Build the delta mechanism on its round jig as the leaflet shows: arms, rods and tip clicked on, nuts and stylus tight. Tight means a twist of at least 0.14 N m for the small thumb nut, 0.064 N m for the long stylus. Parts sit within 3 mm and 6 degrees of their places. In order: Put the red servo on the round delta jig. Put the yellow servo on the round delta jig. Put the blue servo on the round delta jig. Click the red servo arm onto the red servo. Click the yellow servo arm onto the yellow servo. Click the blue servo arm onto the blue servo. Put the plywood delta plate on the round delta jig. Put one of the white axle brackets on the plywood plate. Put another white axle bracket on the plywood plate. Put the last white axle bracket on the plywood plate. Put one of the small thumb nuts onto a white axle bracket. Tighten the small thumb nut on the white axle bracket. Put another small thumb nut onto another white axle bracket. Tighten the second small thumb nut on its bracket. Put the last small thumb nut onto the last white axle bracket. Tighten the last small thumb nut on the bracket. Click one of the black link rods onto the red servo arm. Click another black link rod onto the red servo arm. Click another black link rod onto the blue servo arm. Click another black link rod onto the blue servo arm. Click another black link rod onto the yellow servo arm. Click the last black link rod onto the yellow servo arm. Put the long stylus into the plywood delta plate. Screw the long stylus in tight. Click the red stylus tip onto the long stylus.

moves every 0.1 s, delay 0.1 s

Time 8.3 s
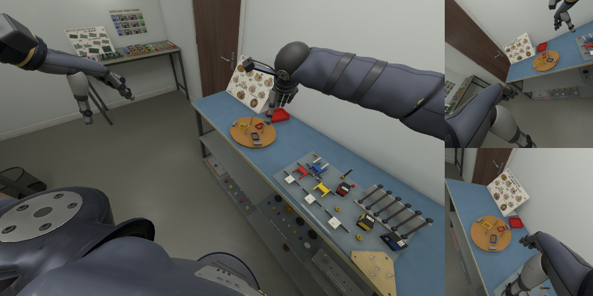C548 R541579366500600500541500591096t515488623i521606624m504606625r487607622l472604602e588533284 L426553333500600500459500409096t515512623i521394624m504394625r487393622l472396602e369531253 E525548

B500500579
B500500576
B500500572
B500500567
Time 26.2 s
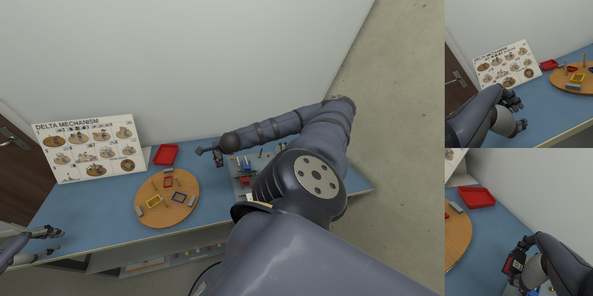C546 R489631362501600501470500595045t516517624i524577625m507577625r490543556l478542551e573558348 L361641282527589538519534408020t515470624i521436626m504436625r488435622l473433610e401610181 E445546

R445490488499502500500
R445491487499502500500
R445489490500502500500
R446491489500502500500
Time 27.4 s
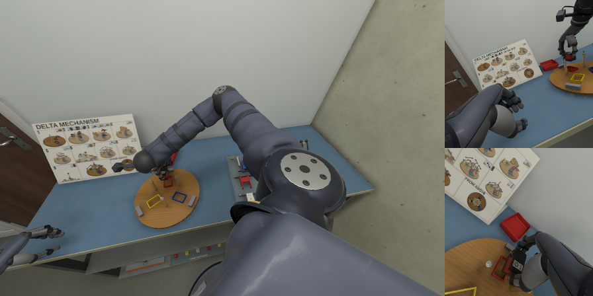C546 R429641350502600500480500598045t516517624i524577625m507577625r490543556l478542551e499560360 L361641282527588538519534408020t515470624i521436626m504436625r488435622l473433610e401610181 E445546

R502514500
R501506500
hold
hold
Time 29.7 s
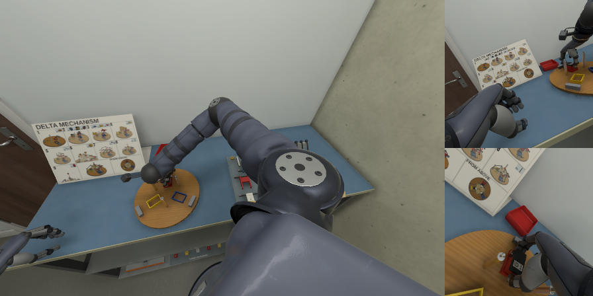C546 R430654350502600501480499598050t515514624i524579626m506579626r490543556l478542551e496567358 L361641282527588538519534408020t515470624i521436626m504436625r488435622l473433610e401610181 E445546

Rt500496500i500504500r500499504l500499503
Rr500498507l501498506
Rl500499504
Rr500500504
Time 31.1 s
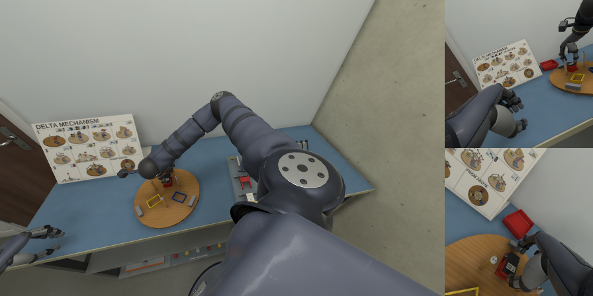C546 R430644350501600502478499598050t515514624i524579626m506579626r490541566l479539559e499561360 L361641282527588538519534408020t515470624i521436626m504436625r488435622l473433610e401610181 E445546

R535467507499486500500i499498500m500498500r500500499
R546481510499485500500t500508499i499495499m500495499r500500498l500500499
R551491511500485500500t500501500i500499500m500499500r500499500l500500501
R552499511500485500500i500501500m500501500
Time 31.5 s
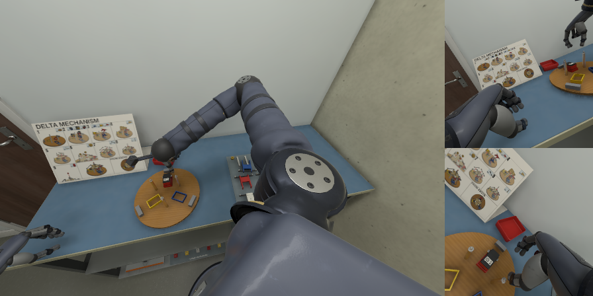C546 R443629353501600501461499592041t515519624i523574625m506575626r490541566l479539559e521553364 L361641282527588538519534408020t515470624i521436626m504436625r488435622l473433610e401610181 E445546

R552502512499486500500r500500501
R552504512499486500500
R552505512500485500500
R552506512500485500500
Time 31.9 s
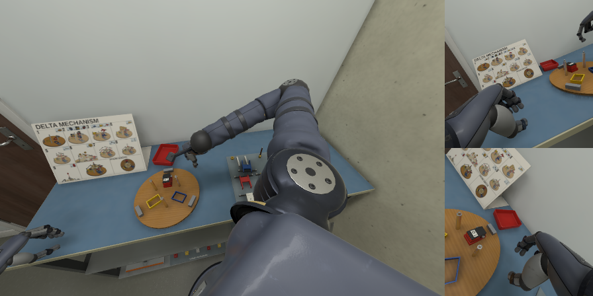C546 R466630358500600501441499581042t515519624i523575625m506575626r490540566l479539560e554555359 L361641282527588538519534408020t515470624i521436626m504436625r488435622l473433610e401610181 E445546

R552506512500485500500
R552505512500485500500e558507450
R552505511499485500500e549500451
R552506509499485500500
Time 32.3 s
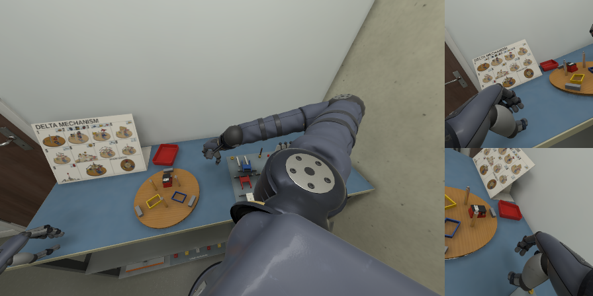C546 R488632363500600501425499566042t515518624i523575625m506575626r490540566l479539560e583558340 L360641282527588538519534408020t515470624i521436626m504436625r488435622l473433610e401610181 E445546

R552506508500485499500
R547504506500487500500
R541503505500489500500e510476481
R539503505500489500500e510490480
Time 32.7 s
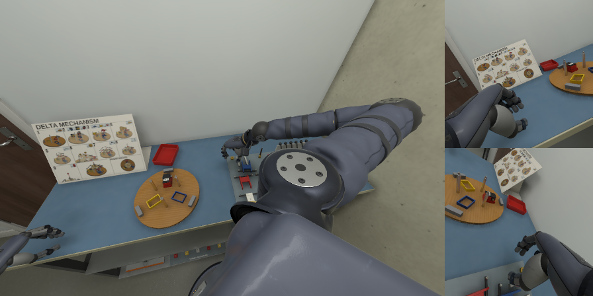C546 R510635366500600500412500548042t515518624i523575625m506575626r490540566l479539560e595549324 L360641282527588538519534408020t515470624i521436626m504436625r488435622l473433610e401610181 E445546

R540504504500488500500e513504476
R542504502500488500500e516517469
R545504500500487500500
R549505499500485500500
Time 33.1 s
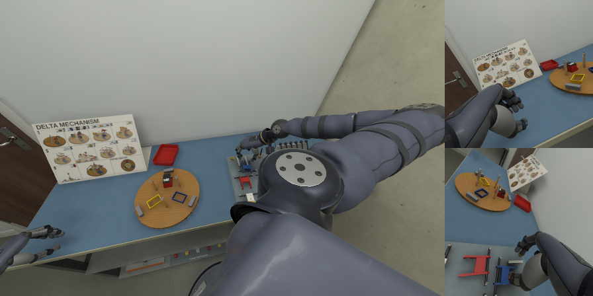C546 R528636368500600501406500534042t515518624i523575625m506576626r490540566l479539560e601550313 L361641282527588538519534408020t515470624i521436626m504436625r488435622l473433610e401610181 E445546

R551505499500485500500
R552505499499485500500
R553505499499485499500
R553505500500485499500
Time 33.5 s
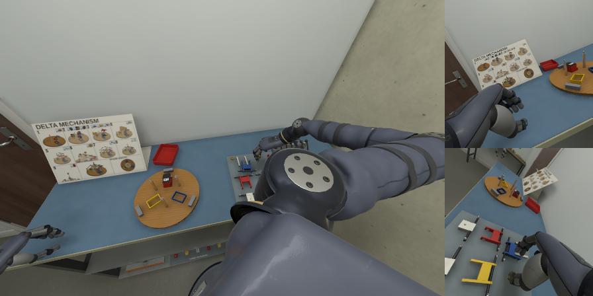C546 R550638368499600500401499513042t515518624i523575625m506576626r490540566l479539560e604559303 L361641282527588538519534408020t515470624i521436626m504436625r488435622l473433610e401610181 E445546

R553506500500485499500
R553506500500485499500
R553507501500485499500
R552510503500485499500
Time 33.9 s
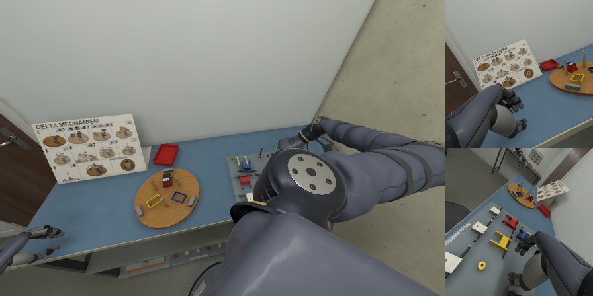C546 R573640368499600500400499491042t515518624i523575625m506576626r490540566l479539560e604563302 L360641282527588538519534408020t515470624i521436626m504436625r488435622l473433610e401610181 E445546

R545512503499486499500
R535514503499488498500e491513520
R522513503500492498500e492512514
R511511502500495498500e494507510
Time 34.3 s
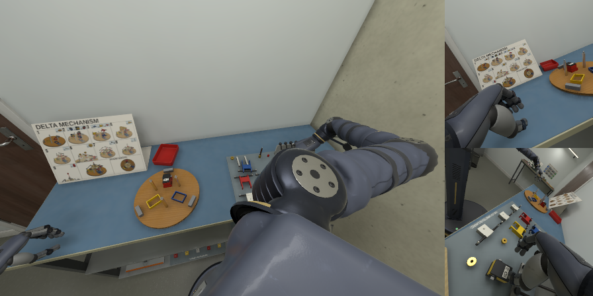C546 R592645368499600500404499471042t515518624i523575625m506576626r490540566l479539560e601568309 L360641282527588538519534408020t515470624i521436626m504436625r488435622l473433610e401610181 E445546

R504507501e497502507
R501503500500499499500
hold
R500500500
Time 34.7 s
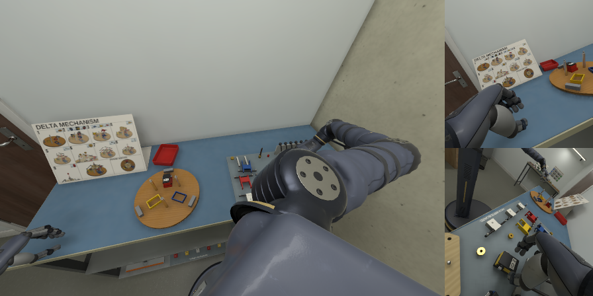C546 R595649369500600500406500467042t515518624i523575625m506576626r490540566l479539560e600570312 L361641282527588538519534408020t515470624i521436626m504436625r488435622l473433610e401610181 E445546

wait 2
R500501500
R500503500500501500500
R500511500
R500519500
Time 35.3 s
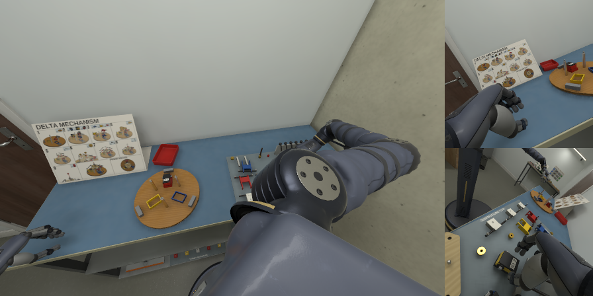C546 R595650369500600500406500467042t515518624i523575625m506576626r490540566l479539560e599570312 L361641282527588538519534408020t515470624i521436626m504436625r488435622l473433610e401610181 E445546

R500517500
R500510500
R500504500
hold
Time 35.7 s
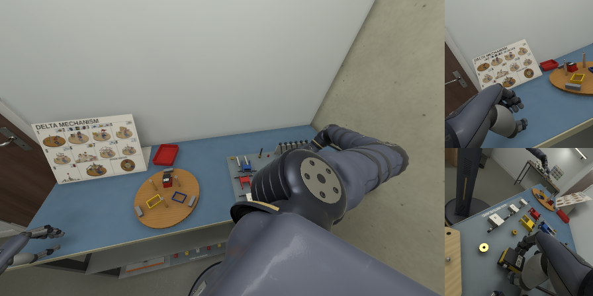C546 R595656369500600500405500467042t515518624i523575625m506576626r490540566l479539560e598574314 L360641282527589538519534408020t515470624i521436626m504436625r488435622l473433610e401610181 E445546

hold
hold
Rt500505500i500496500m500495500
Rt500506500i500495500
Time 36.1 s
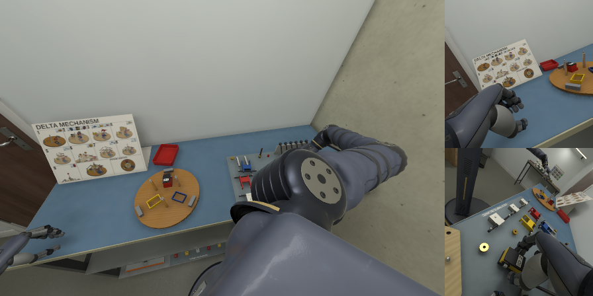C546 R595656369500600500405500467042t515519624i523575625m506575626r490540566l479539560e598575314 L361641282527588538519534408020t515470624i521436626m504436625r488435622l473433610e401610181 E445546

Ri500495500m500494500
Rt500505500i500495500m500494500
Rt500504500i500495500m500494500
Rt500499500i500495500m500499500
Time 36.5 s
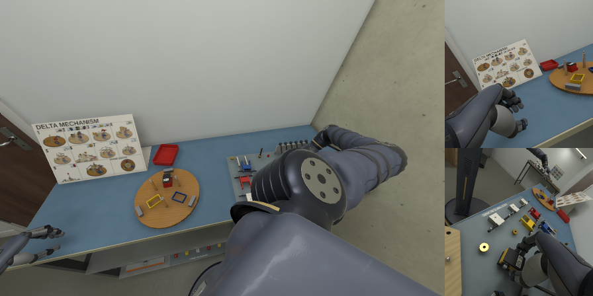C546 R595656369500600500405500467030t515524625i523570626m506569626r490540566l479539560e598575314 L361641282527588538519534408020t515470624i521436626m504436625r488435622l473433610e401610181 E445546

Rt500508498i500497499m500496498r500500499l500500499
Rt501517496i499494498m500493497r500500497l500500497
Rt502524493i499492497m499490496
Rr500500497
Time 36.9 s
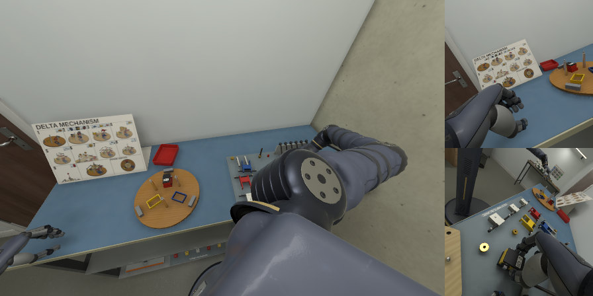C546 R595656369500600500405500467028t515525624i523568625m507568625r490540565l479540558e598575314 L361641282527588538519534408020t515470624i521436626m504436625r488435622l473433610e401610181 E445546

Ri499490498m499489496r500500497l501501498
Rm500488496r500500497l501501498
Rr500500497l501501498
R499498500i499490497r500500497l500500498
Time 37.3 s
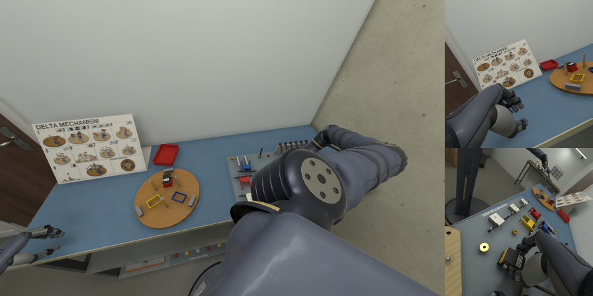C546 R595656369500600500405500467027t515526624i523568625m506568625r490540561l479540556e598575314 L361641282527588538519534408020t515470624i521436626m504436625r488435622l473433610e401610181 E445546

R496490499500501500500
R489481497500503500500r500501497l500500498
R473478494500507500500
R456479491500509500500m499489496l500501498
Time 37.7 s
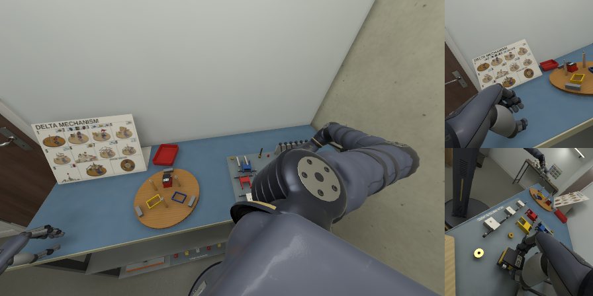C546 R591651368500600500404500471027t515526624i523567625m507567625r491541558l479541553e599572311 L360641282527589538519534408020t515470624i521436626m504436625r488435622l473433610e401610181 E445546

R448483490500510500500e510486476
R445488491500510500500r499501499l500501498e507488482
R444491492500510501500e504493488
R444492493500511501500e503493491
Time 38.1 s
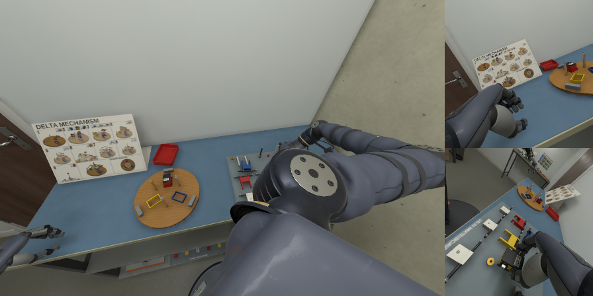C546 R569644364501600500401501485027t515526624i523568625m506567625r490542557l478542551e604566302 L361641282527588538519534408020t515470624i521436626m504436625r488435622l473433610e401610181 E445546

R445493493501511501500r500501499e501493499
R445493493501510501500
R444492493500510501500
R444492493500510501500
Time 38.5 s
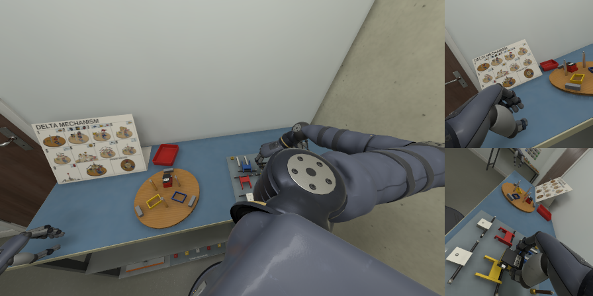C546 R545641361500600500400500501027t515526624i523568625m506567625r490543556l478542551e604562301 L361641282527588538519534408020t515470624i521436626m504436625r488435622l473433610e401610181 E445546

R445493492500510501500
R445493492501510501500
R447493491501510500500e489484532
R449493489500510500500e486489533
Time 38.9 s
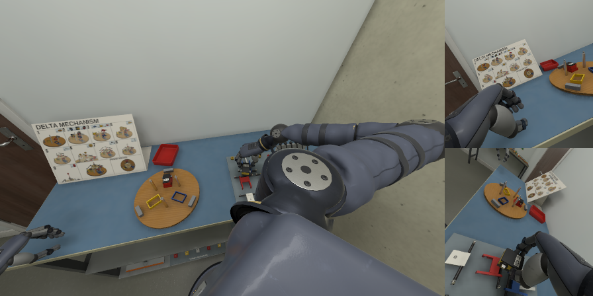C546 R521638358500600501401500516027t515526624i523568625m506567625r490543556l478542551e602556311 L360641282527589538519534408020t515470624i521436626m504436625r488435622l473433610e401610181 E445546

R449492488500510501500e485502531
R448492487500510501500t501520494i499491498e483515529 Le499501499
R448492486500510501500t501516496i500493498m500491497e479522531
R448492485500511501500t501517496e470512540
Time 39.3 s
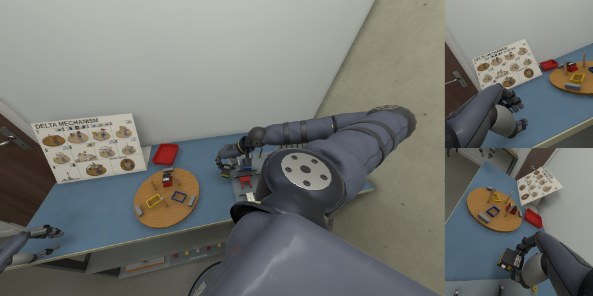C546 R499635352500600500404500529027t515526624i523568625m506567625r490543556l478542551e595556325 L361640282527589538519534408020t515470624i521436626m504436625r488435622l473433610e401610181 E445546

R447492485501511500500t501519495i499491498m499490497e456499551
R447492483501511500500t501522494m499489496e445492554
R446492482500511501500i499490498e435491551
R447492481500511501500e427490545
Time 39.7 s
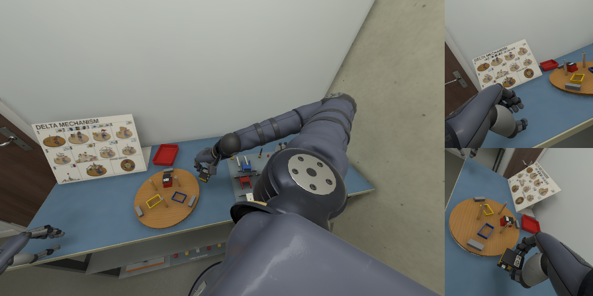C546 R476632345500600501410500544027t515526624i523568625m506568626r490543556l478542551e577558345 L361641282527589538519534408020t515470624i521436626m504436625r488435622l473433610e401610181 E445546

R448492480500511501500i499490497e419491538
R448492479500511501500e416493528
R447493480500510500500
R447494480500510500500
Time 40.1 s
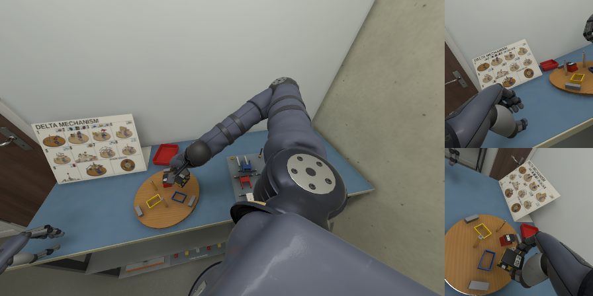C546 R453629336499600501418499558027t515526624i523567625m506568626r490543556l478542551e543554362 L361641282527589538519534408020t515470624i521436626m504436625r488435622l473433610e401610181 E445546

R447498481501510500500t502521494
R448504481501510500500t502520494i499491498e426505492
R455518484500510501500t502522493e436512487
R465533488500510501500t502519494i499492498m500490496e449521485
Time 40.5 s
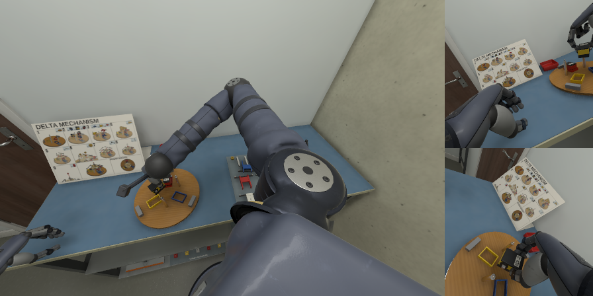C546 R430629328500600502428498569027t515526624i523568625m506567626r490543556l478542551e509554363 L361641282527589538519534408020t515470624i521436626m504436625r488435622l473433610e401610181 E445546

R480539493500507500500t502521494i499490498m499489496e466523487
R493536498500503500500i499490497
R500528500
R502518500
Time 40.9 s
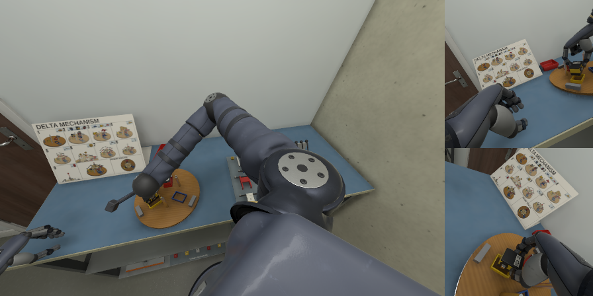C546 R423645326500600502434499575027t515526624i523568625m506567626r490543556l478542551e493563357 L361641282527588538519534408020t515470624i521436626m504436625r488435622l473433610e401610181 E445546

R501508500m500489496
R500503500t501515496i500493498m500492497
hold
hold
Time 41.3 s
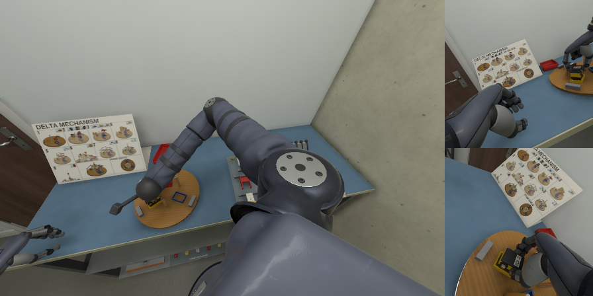C546 R423649326500600502434499575027t515526624i524568625m506568626r490543556l478542551e493567357 L361641282527588538519534408020t515470624i521436626m504436625r488435622l473433610e401610181 E445546

hold
R502499501499500505500
R503500502497499509500
R504501502495498510500
R503502502495498509500
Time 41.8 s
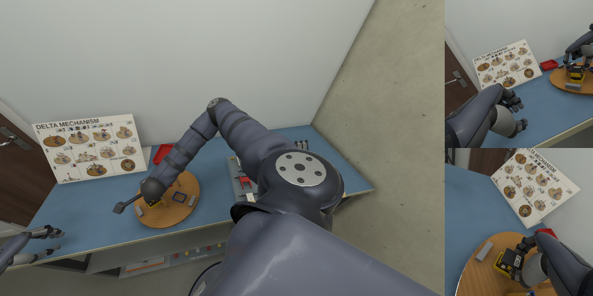C546 R423649326493600500434496575027t515526624i524568625m506568626r490543556l478542551e497568358 L361641282527588538519534408020t515470624i521436626m504436625r488435622l473433610e401610181 E445546

R502507502498499506500
R501512501t501518495i499492498m500491496e500505499
R501512502t501520494i498491498m499490496e498503499
R500510502t503522494i498490498m499489496
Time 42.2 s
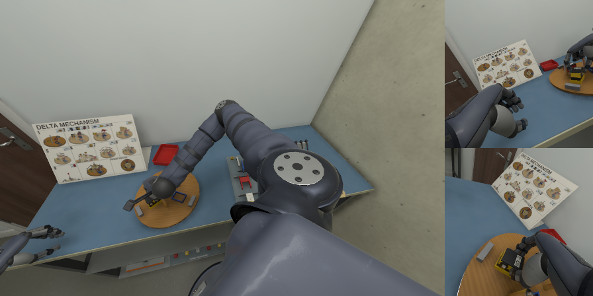C545 R423651327484599497433491574027t515526624i524568625m507568625r490543556l478542551e501570360 L360641282527588538519534408020t515470624i521436626m504436625r488435622l473433610e401610182 E445546

R500510502
Rt502521494
hold
hold
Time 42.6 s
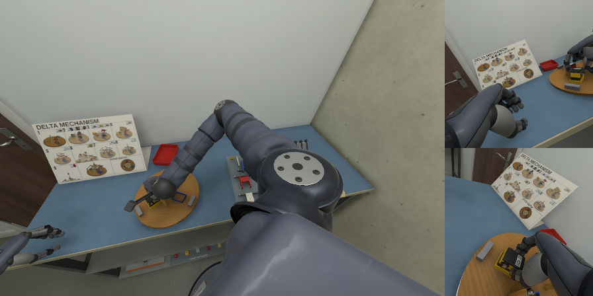C545 R423651327483599497433491573026t515526624i523568625m507568626r490543556l478542551e500570360 L360641282527588538519534408020t515470624i521436626m504436625r488435622l473433610e400610182 E445546

R499503502
R499498502
R499493502498501499500
R499490502
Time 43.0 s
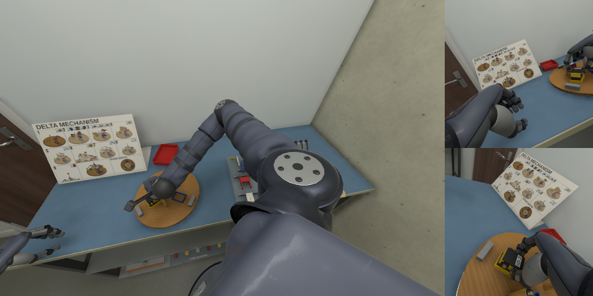C546 R424651326485599497432492573026t515526624i523568625m507567626r490543556l478542551e501569359 L361641282527588538519534408020t515470624i521436626m504436625r488435622l473433610e401610181 E445546

R500492502
Rt501518495i500491498m499490496
Rt501515496i500493498m500492497
hold
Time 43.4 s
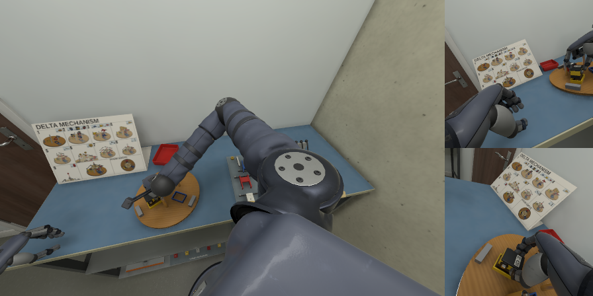C546 R424648327485599496433493574027t515526624i523568625m506567626r490543556l478542551e502568360 L360641282527588538519534408020t515470624i521436626m504436625r488435622l473433610e401610181 E445546

hold
R499500500498500500500
R499502500497499499500
R500508500
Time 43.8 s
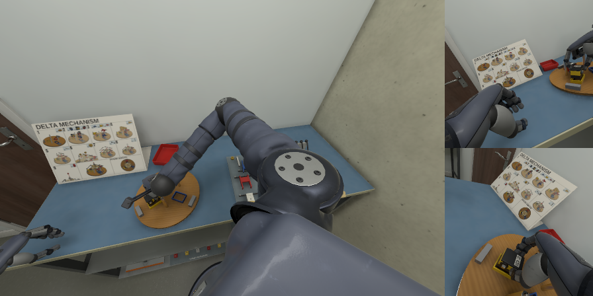C546 R423648326485599495433494574027t515526624i524568625m507568626r490543556l478542551e502568360 L361641282527588538519534408020t515470624i521436626m504436625r488435622l473433610e401610181 E445546

R500514500
R501514501500500500500t501517495i499492498m499491496
R501511502t502519495i499491498m498489496
Rt502521494i499490498m498488495
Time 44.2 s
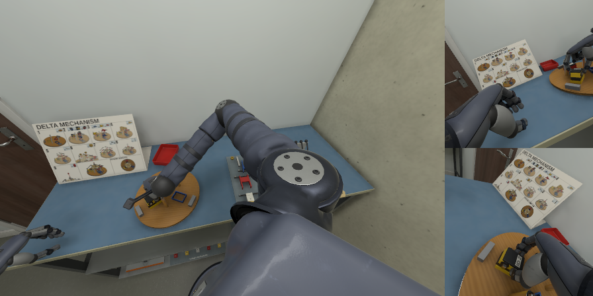C545 R423652326485599494432494573027t515526624i524568625m507568626r490543556l478542551e502570360 L360641282527588538519534408020t515470624i521436626m504436625r488435622l473433610e401610182 E445546

hold
hold
R501501502e499495501
R501496502
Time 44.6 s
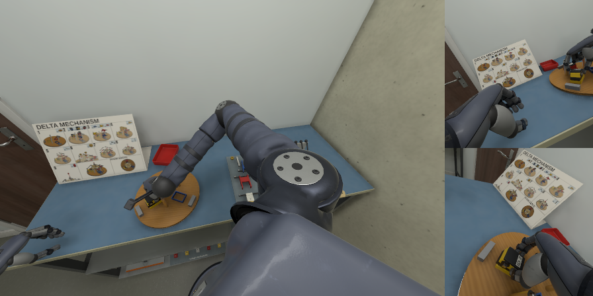C545 R423652327485599494432494573027t515526624i524568625m507568626r490543556l478542551e502571360 L360641282527588538519534408020t515470624i521436626m504436625r488435622l473433610e401610182 E445546

R501491502
R501488502
hold
R501496502
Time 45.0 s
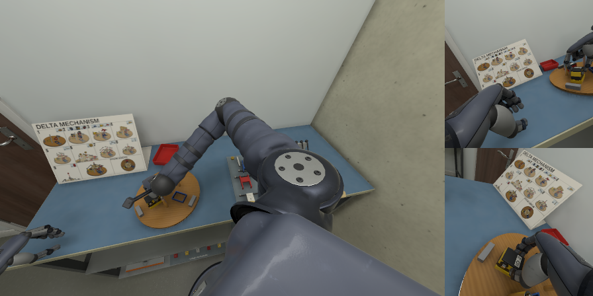C546 R423649326486599493432495573027t516526624i524567625m506567625r490543556l478542551e502568360 L361641282527588538519534408020t515470624i521436626m504436625r488435622l473433610e401610181 E445546

Rt500515496i499493498m500492497
hold
Rt500518496i499492498
Rt500516496i499493498m500493497
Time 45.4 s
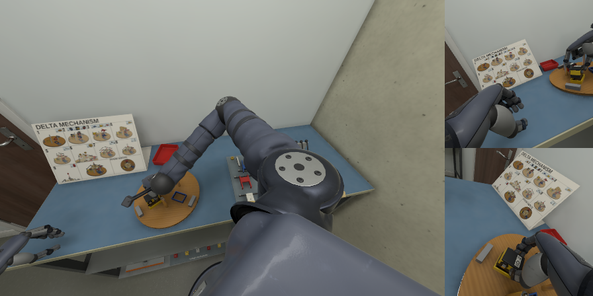C546 R423648326486599493432495573027t516525624i523567625m507567625r490543556l478542551e502567360 L361641282527588538519534408020t515470624i521436626m504436625r488435622l473433610e401610181 E445546

R500500500
R499501500503500496500
R498503500505499493500
R497508500504499494500
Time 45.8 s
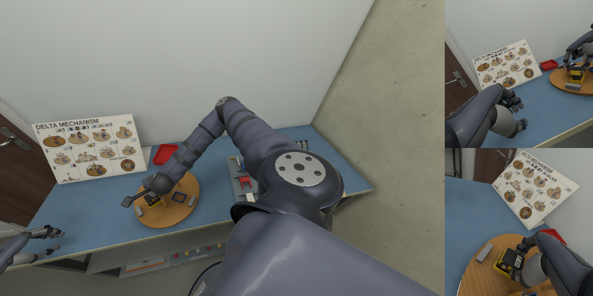C546 R423648327488599495432495573027t515525624i523567625m507567625r490543556l478542551e501567359 L360641282527589538519534408020t515470624i521436626m504436625r488435622l473433610e401610181 E445546

R498513500
R501512500
R502511500t502519495m499492498
R501511501t502521494i499493498
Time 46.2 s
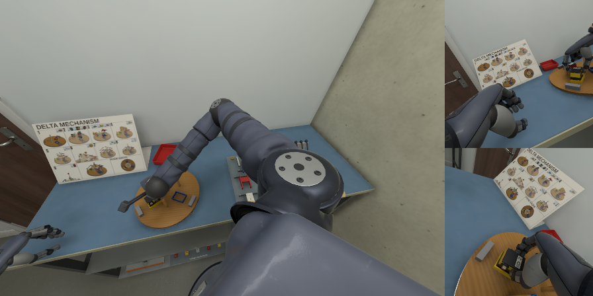C545 R422651327492600499431495572027t514525624i523566625m507567624r490543556l478542551e497568359 L360641282527588538519534408020t515470624i521436626m504436625r488435622l473433610e401610182 E445546

Rt503524493i499492498m499491498
Rt503524494
Ri500493499
Rt503524493
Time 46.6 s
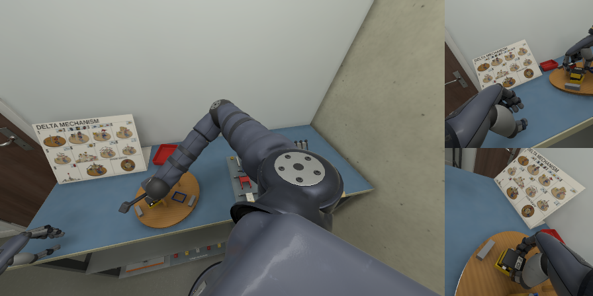C545 R422652327492600499431495572027t514524624i523566624m506566624r490543556l478542551e497569359 L360641282527588538519534408020t515470624i521436626m504436625r488435622l473433610e401610182 E445546

hold
R500506501
R500502501e500497501
R500497502e499496500
R500493501e502494502
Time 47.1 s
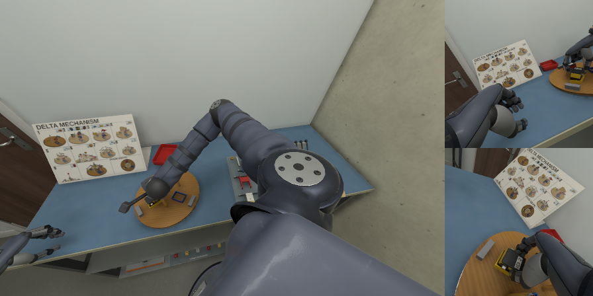C545 R423651327492600499431496572027t515524624i523566625m506566624r490543556l478542551e497568358 L360641282527588538519534408020t515470624i521436626m504436625r488435622l473433610e401610182 E445546

R500490501e501494501
Ri499490497e501495501
R501497500t501519495i499492498m500491497
Rt501516496i499493498m500493497
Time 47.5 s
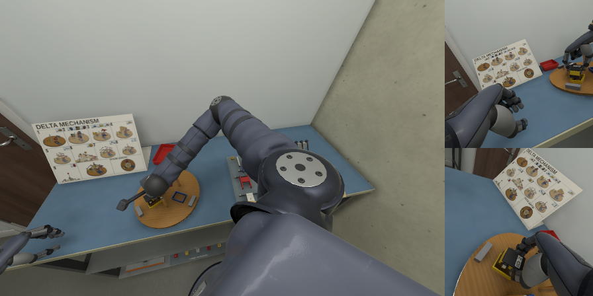C546 R423648327493600499431496572027t515525624i524567625m507567625r490543556l478542551e498566359 L361641282527588538519534408020t515470624i521436626m504436625r488435622l473433610e401610181 E445546

hold
hold
hold
R500500499497502496500
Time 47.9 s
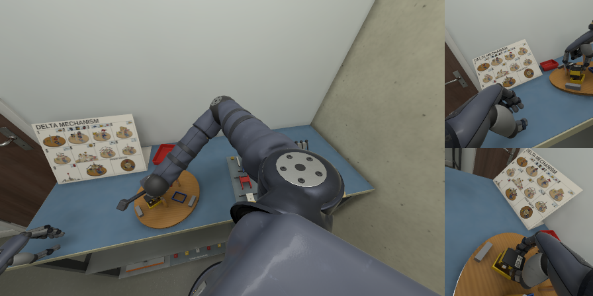C546 R423649327493600498431496572027t515525624i523567625m507568625r490543556l478542551e498566359 L361641282527588538519534408020t515470624i521436626m504436625r488435622l473433610e401610181 E445546

R500502499494503493500
R500508499495502494500t502517496m499492498
R500515500t501516496
R501514500t502518495m499491497
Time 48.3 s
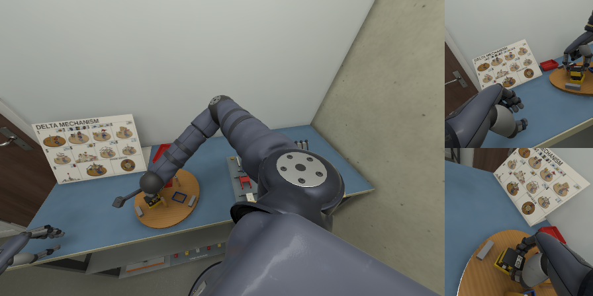C546 R423650326500600493433505574027t515525624i523567625m507568625r490543556l478542551e496566358 L361641282527588538519534408020t515470624i521436626m504436625r488435622l473433610e401610181 E445546

R501509500t503520495i499491498m499490497
R500508500t504522494i499490497m499489496
R500507499499501500500
hold
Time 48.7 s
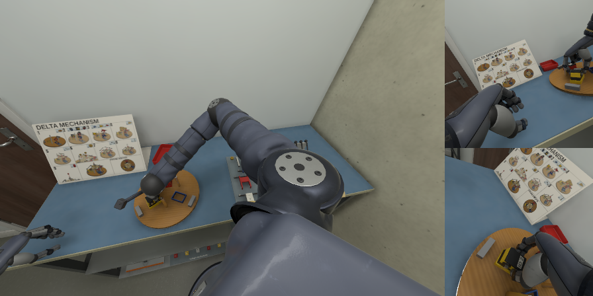C545 R423653327500600494433505574027t513526624i523567625m507568626r490543556l478542551e495568358 L360641282527588538519534408020t515470624i521436626m504436625r488435622l473433610e400610182 E445546

Rt505522494
hold
hold
R500501499
R500495499e500494501
